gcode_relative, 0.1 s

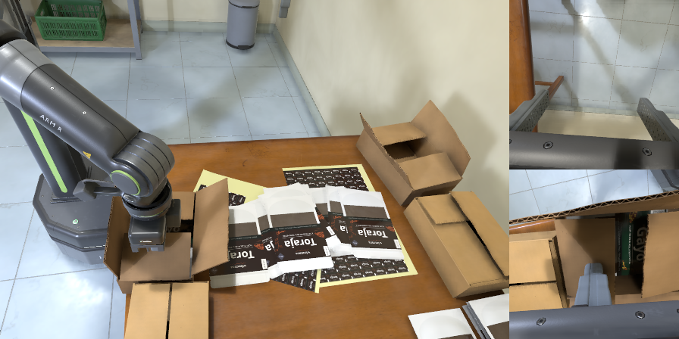R 271 -654 104, 0 0 -100, 11 99 0, 0. L 604 -83 296, 0 0 -100, 0 100 0, 110. Camera 319 -962 648, 22 63 -74, 97 -20 12

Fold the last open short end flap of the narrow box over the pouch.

T1 G91 G1 X-0.2 Y2.3 Z-7.4
T2 G91 G1 X0.5 Y-0.1 Z-0.2
